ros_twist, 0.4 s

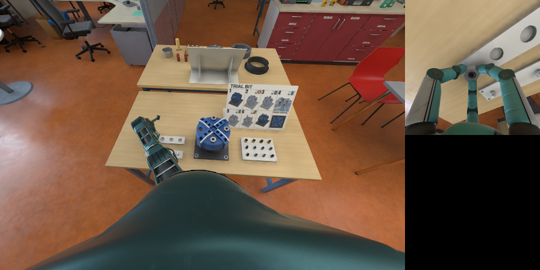R 584 277 37, 0 0 -100, -97 -26 0, 26, tips 0 -23 153, 18 10 153, -18 10 153. Camera 98 -6 801, 52 -5 -85, -9 -100 0

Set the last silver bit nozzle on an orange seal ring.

twist: {linear: {x: 0.000, y: 0.000, z: -0.002}, angular: {x: 0.00, y: 0.00, z: 0.00}}
gripper: {position: 0.008}
thumb: {thumb_x: 0.000, thumb_y: 0.021, thumb_z: -0.010}
index: {index_x: -0.027, index_y: -0.015, index_z: -0.018}
middle: {middle_x: 0.028, middle_y: -0.016, middle_z: -0.015}
